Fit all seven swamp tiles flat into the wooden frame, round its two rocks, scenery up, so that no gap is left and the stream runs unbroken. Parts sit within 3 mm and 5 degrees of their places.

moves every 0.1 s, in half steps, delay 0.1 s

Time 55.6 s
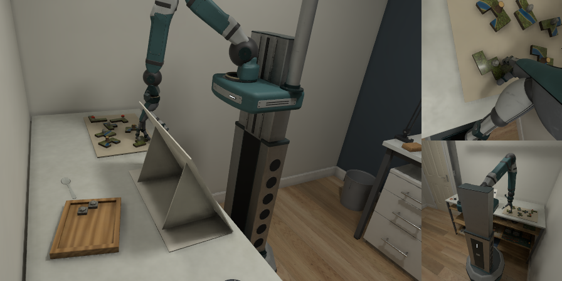C525 R452630539554580473429560536096t515488623i526643597m504606625e467485547

R493500471500564500500
R489502472500564500500
R486502470500564500500
R485500472500564500500
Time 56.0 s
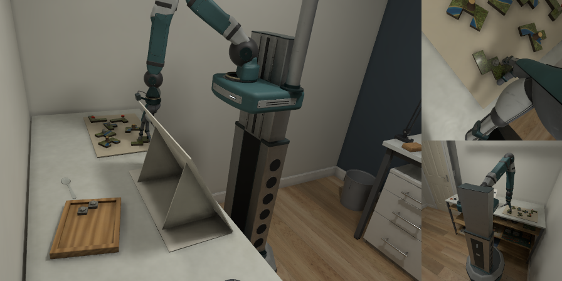C525 R450630532536580452452560564096t515488623i526643597m504606625e468485543

R481500473500564500500
R476502478500564500500
R474502480500562500500
R475500484500560500500m499501500
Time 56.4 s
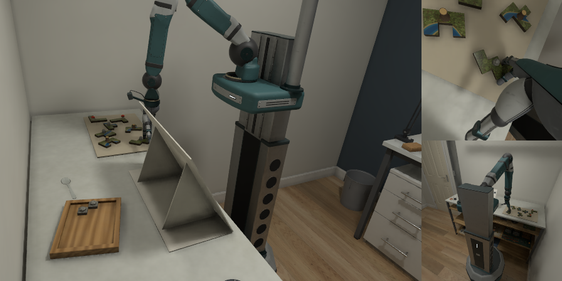C525 R445631527511580441486560579096t515488623i527643597m504606625e468485538

R479498487500546500500
R486498492500530500500
R493500495500516500500
Rm501500500
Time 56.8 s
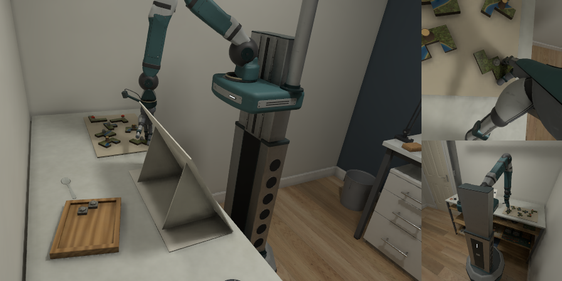C525 R440630524491580441512560579096t515488623i526643597m504607625e468486536

hold
hold
R504500501500492500500
R509498502500484500500
